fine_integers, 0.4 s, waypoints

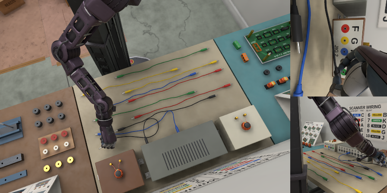R 53 -584 38, -39 -57 -72, 81 -58 2, 3, tips 14 27 90, 15 48 92, 6 37 56, -8 35 50, -18 34 45. Base. Camera 299 -653 965, -12 34 -93, 98 21 -5
5270,-58358,3810,23377,11939,-9232,262,1445,2733,9024,1535,4820,9209,567,3691,5576,-844,3453,4976,-1809,3386,4503,0,0,0

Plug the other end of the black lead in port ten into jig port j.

4915,-58163,4241,21196,14656,-8281,0,1545,3053,8836,1617,4565,9069,567,3694,5590,-848,3452,4975,-1785,3385,4511,11,19,1
